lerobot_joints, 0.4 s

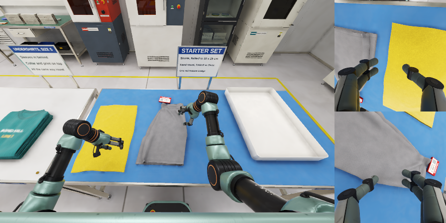R joints 27 -7 80 17 -94 -16, 598 -97 130, 19 39 -90, 90 30 32, 51, tips 0 -34 146, 12 33 147, -12 33 147. L joints -3 30 115 47 -98 -69, 415 281 118, 11 -28 -95, -7 95 -29, 52, tips 0 35 145, 12 -34 147, -12 -34 146. Torso joints 799. Base. Head 0 50. Camera 130 1 756, 64 0 -77, 0 -100 0
{"right_j1.pos": 26.8, "right_j2.pos": -6.8, "right_j3.pos": 80.2, "right_j4.pos": 16.7, "right_j5.pos": -94.0, "right_j6.pos": -16.1, "right_grip.pos": 40, "right_thumb_x.pos": 0.0, "right_thumb_y.pos": -34.4, "right_thumb_z.pos": 145.5, "right_index_x.pos": 11.5, "right_index_y.pos": 33.5, "right_index_z.pos": 146.9, "right_middle_x.pos": -11.5, "right_middle_y.pos": 33.3, "right_middle_z.pos": 146.7, "left_j1.pos": -3.4, "left_j2.pos": 30.2, "left_j3.pos": 114.8, "left_j4.pos": 46.5, "left_j5.pos": -97.7, "left_j6.pos": -69.0, "left_grip.pos": 41, "left_thumb_x.pos": 0.0, "left_thumb_y.pos": 35.3, "left_thumb_z.pos": 145.3, "left_index_x.pos": 11.5, "left_index_y.pos": -34.0, "left_index_z.pos": 146.6, "left_middle_x.pos": -11.5, "left_middle_y.pos": -34.1, "left_middle_z.pos": 146.5, "t1.pos": 798.9, "forward.pos": 0.0, "left.pos": 0.0, "turn_left.pos": 0.0, "pan.pos": 0.1, "tilt.pos": 50.1}

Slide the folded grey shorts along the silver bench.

{"right_j1.pos": 27.8, "right_j2.pos": -7.5, "right_j3.pos": 76.5, "right_j4.pos": 13.7, "right_j5.pos": -93.0, "right_j6.pos": -12.6, "right_grip.pos": 41, "right_thumb_x.pos": 0.0, "right_thumb_y.pos": -35.4, "right_thumb_z.pos": 145.5, "right_index_x.pos": 11.5, "right_index_y.pos": 33.8, "right_index_z.pos": 146.9, "right_middle_x.pos": -11.5, "right_middle_y.pos": 33.9, "right_middle_z.pos": 146.7, "left_j1.pos": 4.0, "left_j2.pos": 17.4, "left_j3.pos": 109.6, "left_j4.pos": 34.0, "left_j5.pos": -103.6, "left_j6.pos": -59.8, "left_grip.pos": 44, "left_thumb_x.pos": 0.0, "left_thumb_y.pos": 36.3, "left_thumb_z.pos": 145.3, "left_index_x.pos": 11.5, "left_index_y.pos": -35.6, "left_index_z.pos": 146.6, "left_middle_x.pos": -11.5, "left_middle_y.pos": -35.3, "left_middle_z.pos": 146.5, "t1.pos": 798.9, "forward.pos": 0.1, "left.pos": -0.1, "turn_left.pos": 0.0, "pan.pos": 0.1, "tilt.pos": 50.1}
